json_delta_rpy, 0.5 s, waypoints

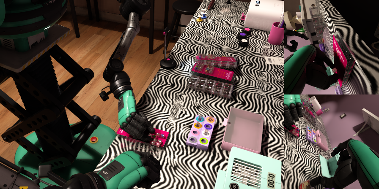R 558 -319 115, 48 32 -82, 24 85 47, 40, tips 15 9 125, 15 84 126, 6 43 74, -10 40 66, -22 40 60. L 487 -120 23, 84 3 -54, -3 100 0, 5, tips 15 -32 124, 15 -62 126, 6 -43 74, -9 -40 66, -21 -39 59. Camera 658 -595 614, -28 70 -66, 93 37 0

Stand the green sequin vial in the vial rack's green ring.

{"right": {"position": {"x": 0.0, "y": -0.1, "z": 0.1}, "thumb": {"thumb_x": 0.1, "thumb_y": -0.7, "thumb_z": -0.5}, "index": {"index_x": -0.1, "index_y": 0.5, "index_z": 0.0}, "middle": {"middle_x": 0.0, "middle_y": 0.0, "middle_z": 0.1}, "ring": {"ring_x": 0.4, "ring_y": 0.0, "ring_z": -0.2}, "little": {"little_x": 0.2, "little_y": -0.2, "little_z": -0.7}}, "left": {"position": {"x": 0.6, "y": 0.1, "z": -0.7}, "grip": 0.00, "thumb": {"thumb_x": 0.0, "thumb_y": -4.0, "thumb_z": 0.0}, "index": {"index_x": 0.5, "index_y": 5.9, "index_z": 0.1}, "middle": {"middle_x": 0.0, "middle_y": 0.1, "middle_z": 0.0}, "ring": {"ring_x": 0.0, "ring_y": -0.1, "ring_z": -0.6}, "little": {"little_x": 0.1, "little_y": 0.0, "little_z": 0.1}}}
